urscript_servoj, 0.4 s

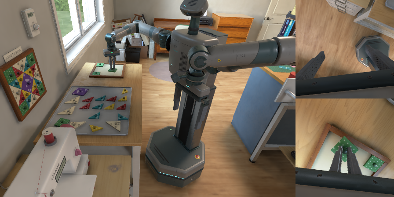R joints 78 94 -85 120 -93 83 -56, 393 -549 922, 1 0 -100, 99 -13 1, 14. L joints -14 119 20 120 116 -80 37, 440 434 1119, 0 0 -100, 0 -100 0, 128. Torso joints 706. Base. Camera 897 840 1594, -45 -70 -56, -86 51 5
servoj([1.3535, 1.6336, -1.4827, 2.0955, -1.6289, 1.4472, -0.9753]) # right
rq_move(226) # right
servoj([-0.2412, 2.0713, 0.3502, 2.1005, 2.0312, -1.3915, 0.6377]) # left
rq_move(0) # left
set_torso([0.706])
set_base([0.000, 0.000, 0.0000])

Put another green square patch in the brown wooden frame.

servoj([1.3793, 1.8678, -1.5518, 2.0085, -1.5915, 1.3973, -1.4488]) # right
rq_move(240) # right
servoj([-0.2409, 2.0744, 0.3523, 2.0971, 2.0347, -1.3940, 0.6358]) # left
set_torso([0.704])
set_base([0.000, 0.000, -0.0001])
